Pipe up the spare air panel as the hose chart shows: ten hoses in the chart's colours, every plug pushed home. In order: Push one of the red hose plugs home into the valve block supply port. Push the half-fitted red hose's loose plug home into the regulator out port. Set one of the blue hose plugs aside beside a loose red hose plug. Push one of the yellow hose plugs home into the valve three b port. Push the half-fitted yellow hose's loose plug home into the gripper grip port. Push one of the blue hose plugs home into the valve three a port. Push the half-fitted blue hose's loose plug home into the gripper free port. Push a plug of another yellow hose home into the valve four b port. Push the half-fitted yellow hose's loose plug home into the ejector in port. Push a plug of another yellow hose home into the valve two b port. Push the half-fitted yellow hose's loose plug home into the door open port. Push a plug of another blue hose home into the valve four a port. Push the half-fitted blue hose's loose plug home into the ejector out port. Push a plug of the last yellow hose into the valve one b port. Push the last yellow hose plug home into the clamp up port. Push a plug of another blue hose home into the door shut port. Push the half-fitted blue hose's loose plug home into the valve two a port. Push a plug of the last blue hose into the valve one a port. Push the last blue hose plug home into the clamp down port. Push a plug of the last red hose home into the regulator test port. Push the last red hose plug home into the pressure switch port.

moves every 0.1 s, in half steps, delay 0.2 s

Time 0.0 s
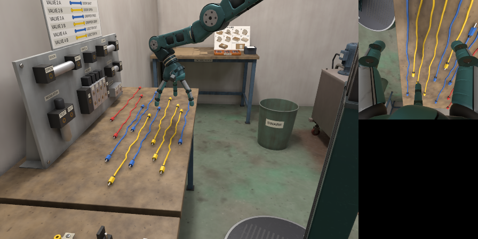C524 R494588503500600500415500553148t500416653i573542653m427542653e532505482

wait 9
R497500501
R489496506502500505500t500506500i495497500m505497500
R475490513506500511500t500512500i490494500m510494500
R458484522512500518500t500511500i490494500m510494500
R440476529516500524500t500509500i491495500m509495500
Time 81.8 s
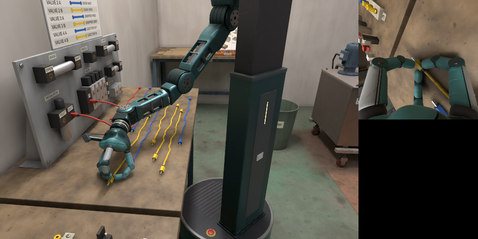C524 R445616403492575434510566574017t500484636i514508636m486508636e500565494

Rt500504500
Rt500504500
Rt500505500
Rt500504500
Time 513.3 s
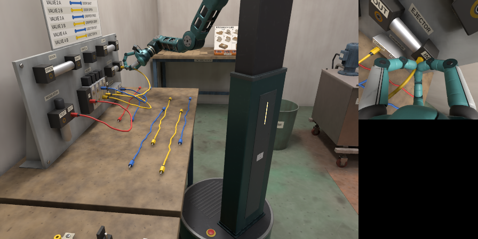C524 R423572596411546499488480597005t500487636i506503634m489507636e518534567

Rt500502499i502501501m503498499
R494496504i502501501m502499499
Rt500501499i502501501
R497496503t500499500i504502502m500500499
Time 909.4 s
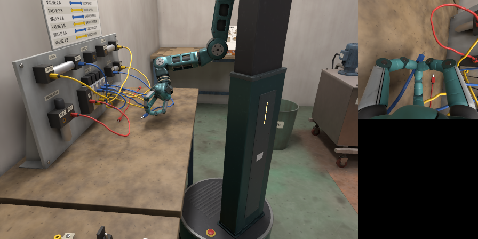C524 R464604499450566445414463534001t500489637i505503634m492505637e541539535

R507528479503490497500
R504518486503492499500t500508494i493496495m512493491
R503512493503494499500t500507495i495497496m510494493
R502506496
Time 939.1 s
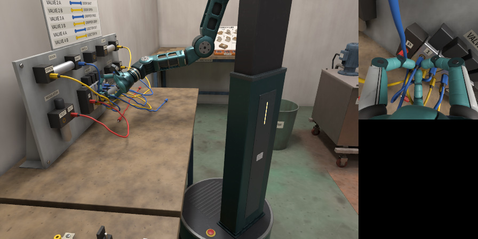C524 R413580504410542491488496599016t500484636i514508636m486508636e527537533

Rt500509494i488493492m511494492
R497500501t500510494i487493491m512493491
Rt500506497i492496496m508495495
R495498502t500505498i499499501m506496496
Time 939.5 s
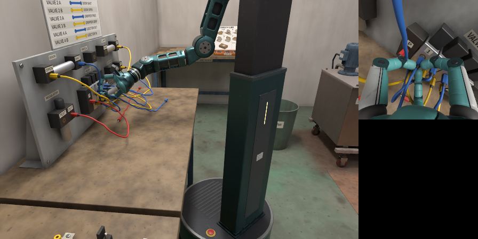C524 R414580504410542491488496599008t500487634i510506634m490506634e527537533

R490498502m507496496
R483496504t500506497i498499500m508496495
R476496505i499499501
R470496505t500505498m507496496
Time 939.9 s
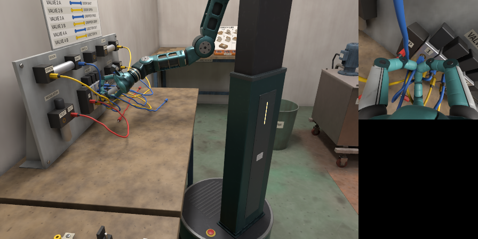C524 R414580504410542491488496599004t500488635i505503631m490506635e526536533

R465494507
R462494508i500500502m506497497
R459494509t500504499
R459492511
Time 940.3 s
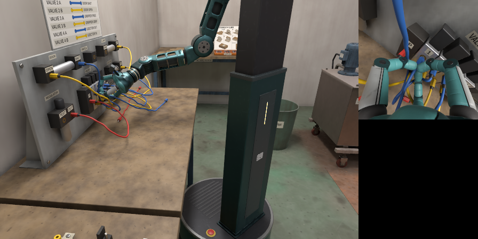C524 R413580504410543490487496599004t500488635i505503630m489506635e524536533

Rt500505499m507496497
R464494509t500505498i499499501m507496496
R468492510t500506498m508495496
Ri498499500m508495495
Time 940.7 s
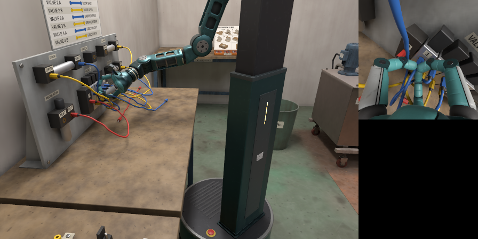C524 R412580504410543490487496599004t500488634i505503630m489506635e523535533

R468490510
hold
R469488513
R474488511
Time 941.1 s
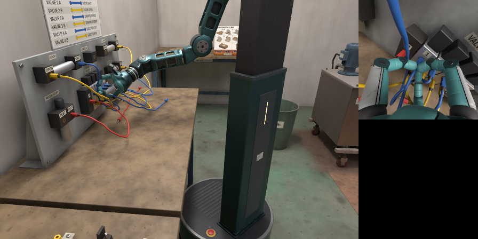C524 R412580504410543490487496599004t500488634i505503630m489506635e523535533

R481488509
R486490507
R488490508t500505498i499499501m507496496
Ri500500501m506496496
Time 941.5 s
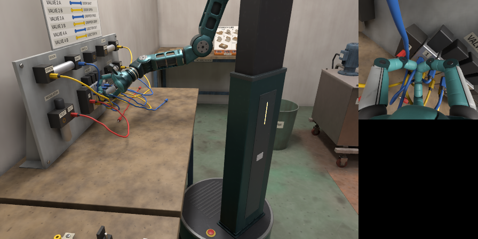C524 R412580505410543491488496599004t500488635i505503631m489506635e524536533

Rt500504499i501500502m505497497
Rt500503499i502501502m504498498
Rt500502499i503502502m503498498
R488492508t500497500i507504503m498501499
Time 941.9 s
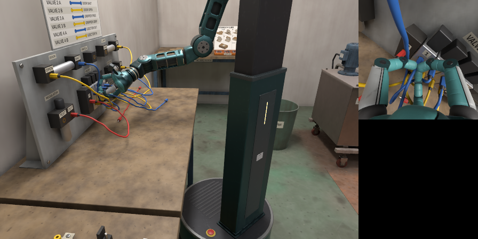C524 R412579505410543491488496599004t500488636i505503632m489506636e525536533

R492492508t500491501i512507503m492504500
R496496505t500489502i513507503m490506501
R501498503t500489501m491505501
R506498500t500492500m493504501
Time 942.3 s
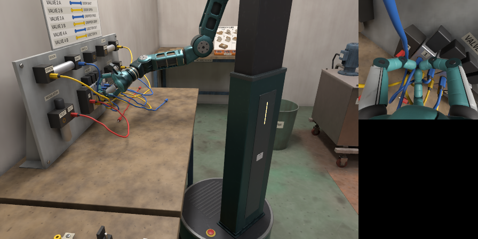C524 R412579505410542491488496599013t500485636i512507635m487508635e525536533

R513496501i502501500m495503501
R520490504m495503502
R529480508
R546468510502500496500
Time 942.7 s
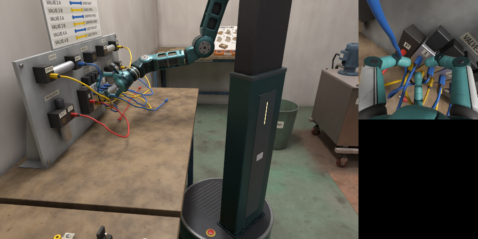C524 R413578505410542491489496599033t500474636i521512637m479512636e527537533

R556464510504500491500t500501500
R557474509511504485500t500502500m501500500
R553484513514508482500t500503500m503498499
R549488523515514480500
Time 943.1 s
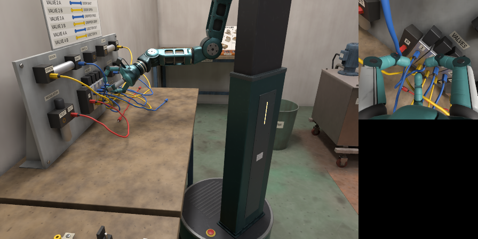C524 R422573507411545492488495599037t500473636i521512637m476514637e537539534

R547492533515522480500
R545494543513528479500
R547496550510530482500
R546500551509532484500
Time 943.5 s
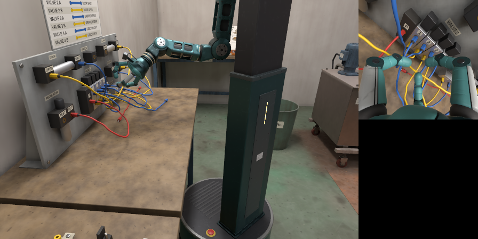C524 R433570512418557506497485599033t500476636i521512637m478513637e546539534

R547506554508534486500
R544510555506534485500
R545512553504534486500
R545514553505536489500
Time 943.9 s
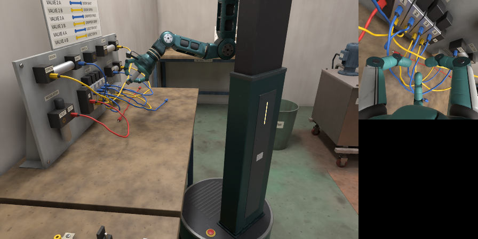C524 R444570525430566529518477596033t500476636i521512637m479512636e552539535

R549516555505536489500
R549516553504536491500
R550518551504536491500
R549518549503536493500
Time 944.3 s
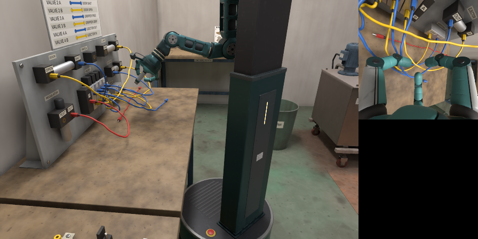C524 R454573537447570547540472587033t500476636i521512637m479512636e557539536

R551518549502536494500
R550518547502536494500
R549518544503538497500
R547520543503538499500
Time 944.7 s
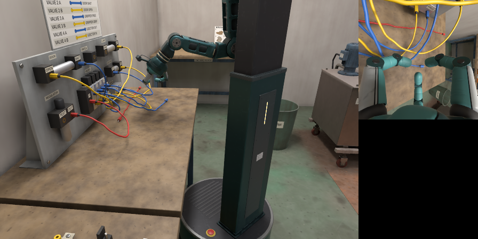C524 R466578549465572560560468573033t500476636i521512637m479512636e562539537

R543526544503536499500
R538536544503536499500
R532544542502534501500
R526554541499532502500
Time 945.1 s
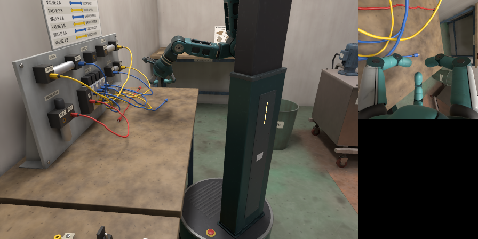C524 R477582559485571568578466553033t500476636i521512637m479512636e565538537

R517560542497530501500
R505558539497528501500
R491546531497526501500
R477528519496522500500
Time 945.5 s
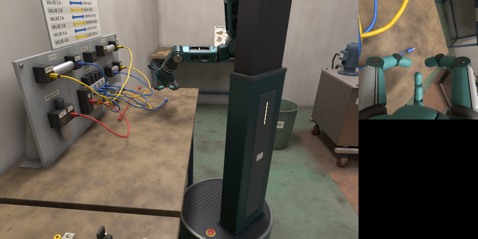C524 R483594568502572570589466532033t500476636i521512637m479512636e563538535

R472522514494518500500
R480530516496512500500
R491534516497506501500
R499528513
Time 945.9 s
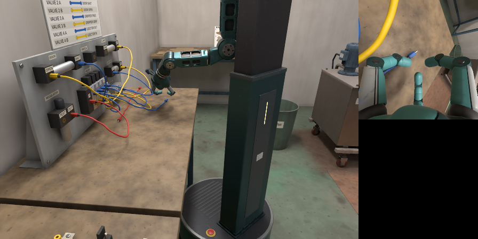C524 R480602574514574566593467517033t500476636i521512637m479512636e553539534

R501518507500500500500
hold
hold
R500500500
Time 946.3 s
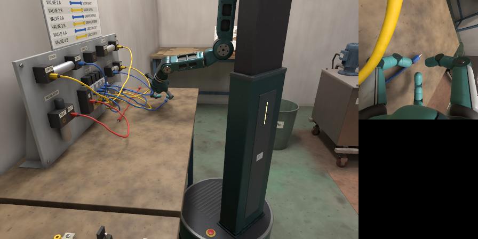C524 R479608576516575565593467515033t500476636i521512637m479512636e549540535

hold
R501502503500502500500
R503508508500504500500
R505516513498504499500
R508526516498506499500
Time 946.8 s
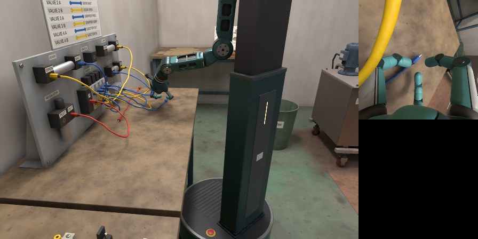C524 R479608577516575565593467514033t500476636i521512637m479512636e549540535

R506530516
R504528512500504500500
R503522508
R503514503
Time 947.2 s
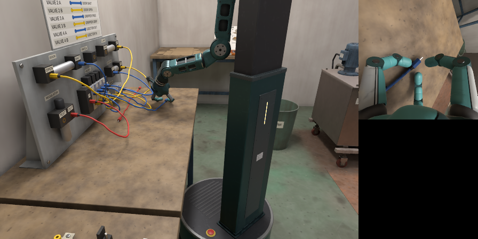C524 R480614580519575563594467511033t500476636i521512637m479512636e546539535

R502508501
R502508501
hold
Rt500499501
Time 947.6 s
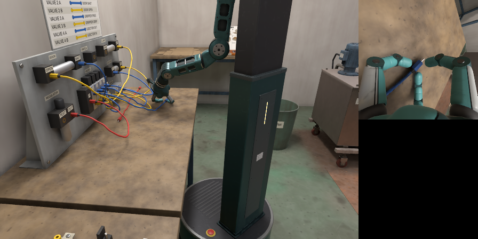C524 R480616581519575563594467510032t500476636i521512637m479512636e545539535

hold
Rt500503501i495497500m504498501
Rt500509501i491495500m509495501
Rt500511500i490494500m510494500
Rt500503498i496498497m503498497
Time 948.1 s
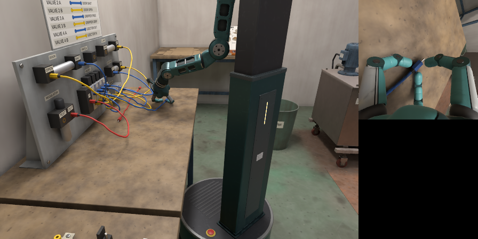C524 R480616581519575563594468510029t500478637i519511637m480511636e545539535

Rt500505496i492496494m507496494
Rt500507494i491495492m510494492
R502504501
Ri495497498m510494495
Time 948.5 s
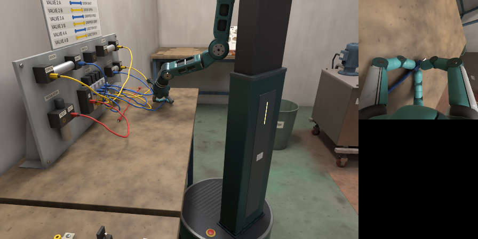C524 R480616581520575563594467510013t500484636i510506633m486508635e545539535

Rt500508495i500500501
Ri500500501m509495494
hold
hold
